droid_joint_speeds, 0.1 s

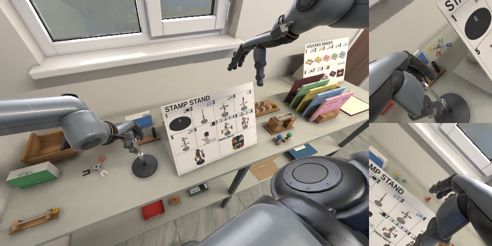R joints 47 147 -58 115 -39 44 162, 421 -436 378, 0 0 -100, 100 0 0, 96, tips 17 -13 122, 29 106 124, 6 107 125, -18 107 121. L joints 106 50 -108 105 -101 29 -117, 499 -56 167, -10 -18 -98, -87 49 0, 44, tips 17 -17 123, 26 -77 125, 6 -77 124, -13 -40 66. Torso joints 613. Base. Camera 120 -40 620, 61 -34 -72, -49 -87 0

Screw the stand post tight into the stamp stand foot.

[0.00, 0.00, 0.00, 0.00, 0.00, 0.00, 0.00, 0.00, 0.000, 0.000, 0.000, 0.000, 0.000, 0.000, 0.000, 0.000, 0.000, 0.000, 0.000, 0.000, -0.12, 0.05, 0.06, 0.11, -0.54, -0.03, 0.80, 0.54, 0.000, 0.000, 0.000, 0.000, 0.000, 0.000, 0.000, 0.000, 0.000, 0.000, 0.000, 0.000, 0.000, 0.000, 0.000, 0.00]
